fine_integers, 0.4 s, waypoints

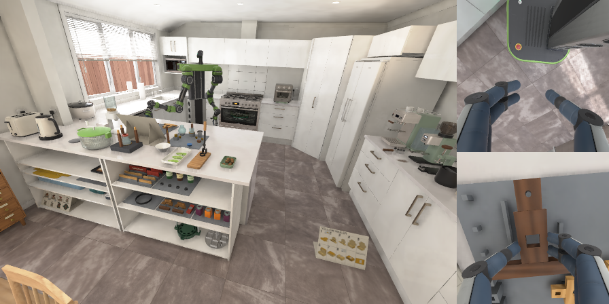R 192 -765 964, 2 -1 -100, -62 78 -2, 38, tips 0 -27 144, 12 28 146, -12 28 146. L 36 218 762, 0 0 -100, -100 0 0, 40, tips 0 29 145, 12 -28 146, -12 -28 146. Base. Camera 2450 -1266 1675, -73 53 -44, 57 82 4
19175,-76475,96445,-10311,29549,-205,3755,0,-2673,14368,1151,2797,14591,-1151,2786,14604,3605,21816,76178,-22225,22170,60,3961,0,2881,14504,1151,-2790,14641,-1152,-2790,14641,0,0,0

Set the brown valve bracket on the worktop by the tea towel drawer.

27434,-76663,109844,-16797,26542,62,2275,0,106,13318,1152,298,13792,-1151,286,13804,3613,21809,76177,-22226,22170,51,3989,0,2906,14509,1151,-2730,14655,-1151,-2730,14655,1,5,-2
